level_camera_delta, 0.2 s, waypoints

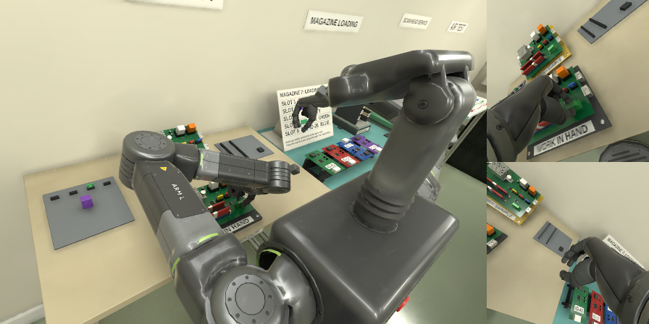R 265 387 777, 0 100 0, -60 0 80, 15, tips 15 32 125, 24 61 126, 6 62 125, -10 41 66, -22 39 59. L 89 579 580, -3 100 3, 63 4 -78, 3, tips 15 -33 124, 16 -57 126, 6 -45 63, -10 -43 56, -22 -42 51. Camera 638, 10 59 80, 99 -16 0

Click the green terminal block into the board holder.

R500500500t500499500i501500500m500500500r500500500l501500500 L500480500500500500502t500502500i500499500m500501501r500501500l501500500
